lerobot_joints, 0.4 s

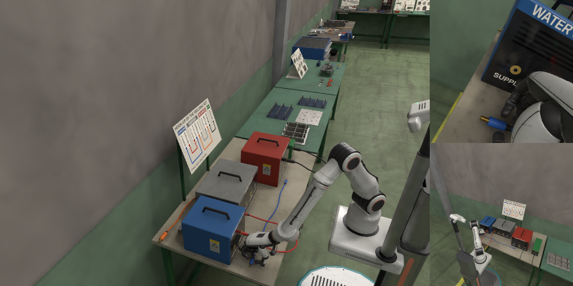R joints -47 29 122 -101 30 135, 511 360 -2, 5 14 -99, 99 -13 3, 16, tips 24 40 154, 24 93 157, 9 62 105, -14 57 94, -30 55 85. Torso joints 559. Base. Camera 198 1335 1318, 39 -76 -52, -90 -44 -3
{"j1.pos": -46.6, "j2.pos": 29.2, "j3.pos": 121.6, "j4.pos": -100.9, "j5.pos": 30.3, "j6.pos": 135.5, "grip.pos": 11, "thumb_x.pos": 24.3, "thumb_y.pos": 40.4, "thumb_z.pos": 154.5, "index_x.pos": 24.5, "index_y.pos": 92.9, "index_z.pos": 156.6, "middle_x.pos": 9.2, "middle_y.pos": 61.8, "middle_z.pos": 105.1, "ring_x.pos": -13.7, "ring_y.pos": 56.9, "ring_z.pos": 93.6, "little_x.pos": -30.0, "little_y.pos": 55.4, "little_z.pos": 84.9, "t1.pos": 558.9, "forward.pos": 0.0, "left.pos": 0.0, "turn_left.pos": 0.0}

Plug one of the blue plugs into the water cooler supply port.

{"j1.pos": -46.3, "j2.pos": 29.3, "j3.pos": 121.8, "j4.pos": -101.9, "j5.pos": 29.7, "j6.pos": 136.7, "grip.pos": 5, "thumb_x.pos": 24.5, "thumb_y.pos": 45.3, "thumb_z.pos": 154.2, "index_x.pos": 25.6, "index_y.pos": 84.4, "index_z.pos": 156.7, "middle_x.pos": 9.2, "middle_y.pos": 61.8, "middle_z.pos": 105.2, "ring_x.pos": -13.8, "ring_y.pos": 57.6, "ring_z.pos": 93.1, "little_x.pos": -29.7, "little_y.pos": 55.5, "little_z.pos": 85.3, "t1.pos": 558.8, "forward.pos": -0.1, "left.pos": 0.0, "turn_left.pos": 0.0}
